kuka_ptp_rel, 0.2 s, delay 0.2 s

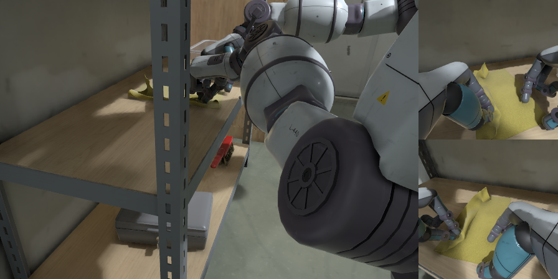R joints 24 45 4 104 77 -56 0, 576 -367 471, -15 53 -84, 99 15 -8, 29, tips 22 24 153, 22 91 155, 9 55 93. L joints 59 9 -71 103 -24 -69 93, 584 -264 472, 24 -42 -87, -97 -13 -21, 0, tips 18 -51 152, 25 -63 155, 9 -55 80. Torso joints 227. Camera 359 517 757, 22 -86 -45, -96 -27 4

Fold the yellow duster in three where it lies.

R: GRIP(29.8)
L: PTP_REL {A1 -0.21, A2 0.54, A3 0.45, A4 1.21, A5 1.23, A6 -1.92, A7 -1.42}
